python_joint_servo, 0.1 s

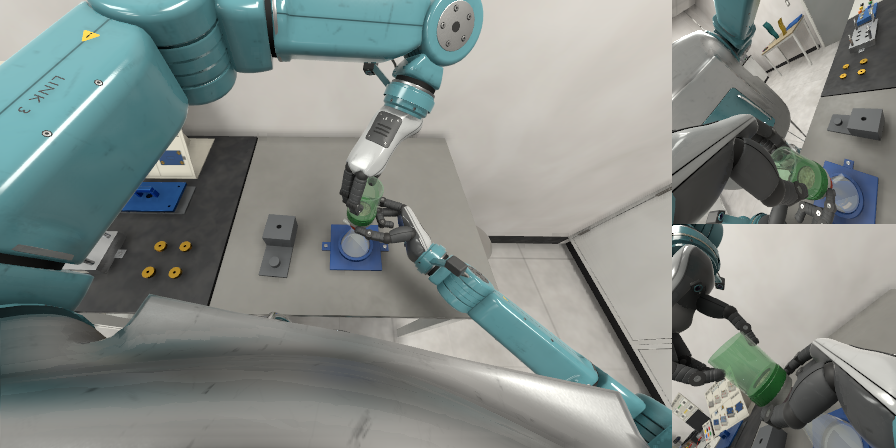R joints 11 39 -48 120 -16 -3 135, 374 2 153, 0 100 0, 100 0 0, 31, tips 16 15 125, 16 78 125, 6 45 63. L joints 106 0 -99 74 131 -109 -129, 371 12 234, 0 0 -100, 91 -42 0, 47, tips 16 -13 124, 21 -74 125, 4 -75 125. Torso joints 349. Base. Head 11 59. Camera 120 12 539, 50 9 -86, 18 -98 0
right.servo_j([0.190, 0.675, -0.844, 2.089, -0.283, -0.050, 2.355])
right.gripper.move(0.031)
right.move_thumb(0.016, 0.015, 0.125)
right.move_index(0.016, 0.078, 0.125)
right.move_middle(0.006, 0.045, 0.063)
left.servo_j([1.846, 0.000, -1.722, 1.293, 2.283, -1.902, -2.248])
left.gripper.move(0.047)
left.move_thumb(0.016, -0.013, 0.124)
left.move_index(0.021, -0.074, 0.125)
left.move_middle(0.004, -0.075, 0.125)
torso.move(0.349)
base.move(0.000, 0.000, 0.000)
head.move(0.186, 1.033)

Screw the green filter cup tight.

right.servo_j([0.196, 0.677, -0.849, 2.093, -0.280, -0.058, 2.357])
right.gripper.move(0.017)
right.move_thumb(0.018, 0.035, 0.121)
right.move_index(0.017, 0.059, 0.122)
left.servo_j([1.860, -0.037, -1.728, 1.307, 2.225, -1.954, -2.390])
left.gripper.move(0.032)
left.move_thumb(0.018, -0.051, 0.114)
left.move_index(0.020, -0.050, 0.118)
left.move_middle(0.004, -0.062, 0.121)
torso.move(0.348)
